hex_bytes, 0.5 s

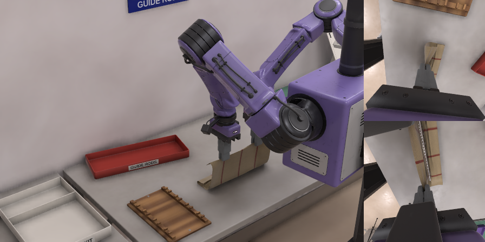R 231 892 1558, 0 100 0, -59 0 81, 6. L 117 894 1469, 0 100 1, -59 -1 81, 2. Base. Camera 1815, -1 46 89, 100 2 0

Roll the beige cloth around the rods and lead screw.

8027E57FC800800800F398027E57F9800800800F52800800800
